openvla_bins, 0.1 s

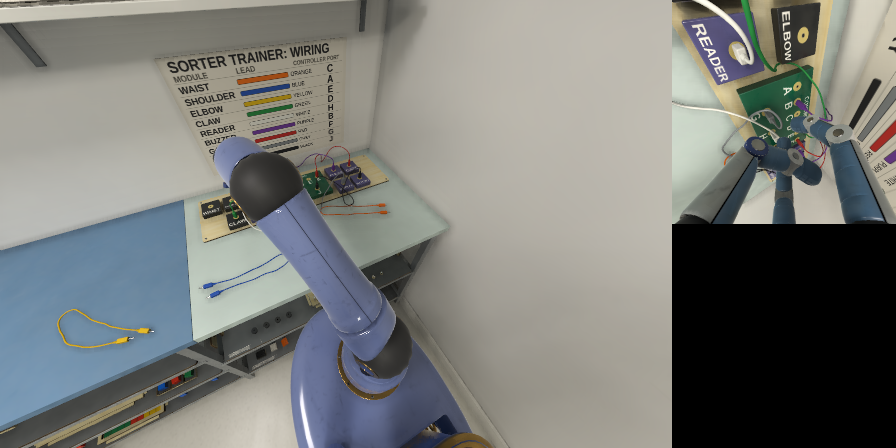R -243 -138 809, 9 10 99, 21 -97 8, 26, tips 0 28 102, 15 9 146, -15 9 146. Base. Camera 654, 0 -64 -77

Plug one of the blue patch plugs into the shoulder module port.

126 136 120 117 129 135 47 128 128 128 128 128 128 128 128 128 128 128 128
